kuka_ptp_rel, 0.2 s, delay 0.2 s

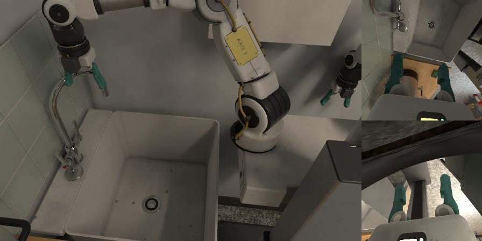R joints 11 29 12 126 -14 26 12, 385 -177 1020, 0 0 -100, 0 -100 0, 72. L joints 49 33 -60 77 -151 -85 73, 70 628 1288, 0 0 -100, 0 -100 0, 72. Torso joints 812. Camera -445 325 1718, 69 8 -72, 12 -99 1

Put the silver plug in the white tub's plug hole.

R: PTP_REL {A1 -0.24, A2 0.46, A3 -0.30, A4 -0.01, A5 -0.11, A6 -0.49, A7 0.08}
L: PTP_REL {A1 -0.28, A2 0.15, A3 -0.18, A4 0.66, A5 0.21, A6 0.58, A7 -0.20}
SET_torso({t1 -17.5})
